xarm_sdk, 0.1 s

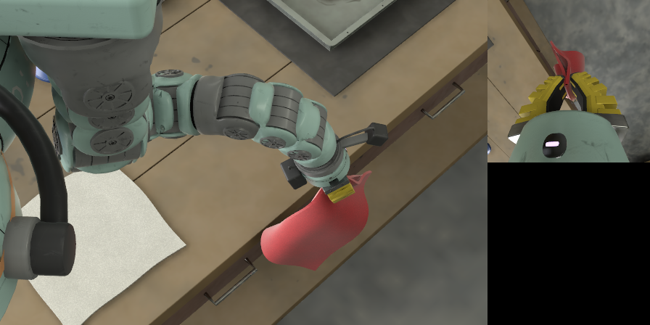R 513 123 198, 32 12 -94, 39 -92 1, 5. Camera 409 -477 1259, -3 51 -86, 100 4 -1
arm.set_servo_cartesian([512.9, 123.1, 198.4, 179.3, -20.1, 23.1])
arm.set_gripper_position(46)

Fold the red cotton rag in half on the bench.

arm.set_servo_cartesian([511.6, 123.8, 167.4, 179.6, -21.1, 33.5])
arm.set_gripper_position(57)
